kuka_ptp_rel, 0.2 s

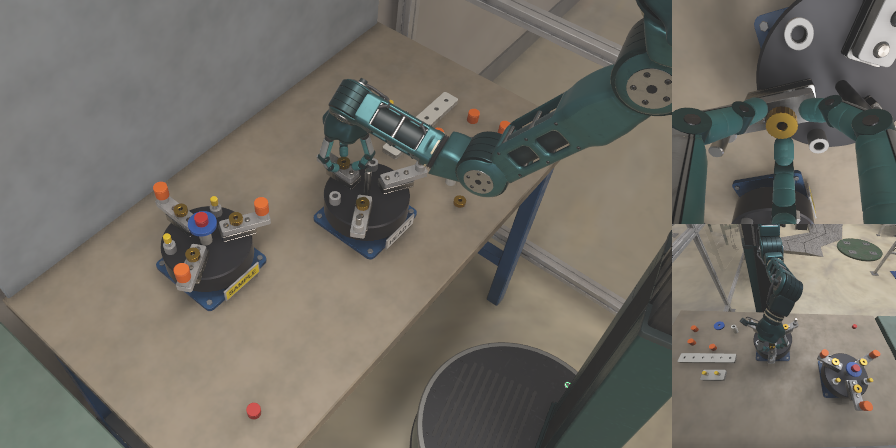R joints 0 26 77 -33 -81 -125, 562 -57 139, -1 0 -100, -56 83 0, 33, tips 0 -25 152, 21 12 152, -22 13 152. Torso joints 820. Camera 120 824 1221, 28 -53 -80, -88 -48 1

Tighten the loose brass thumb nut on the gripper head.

PTP_REL {A1 2.15, A2 -2.77, A3 4.56, A4 9.78, A5 7.13, A6 -18.18}
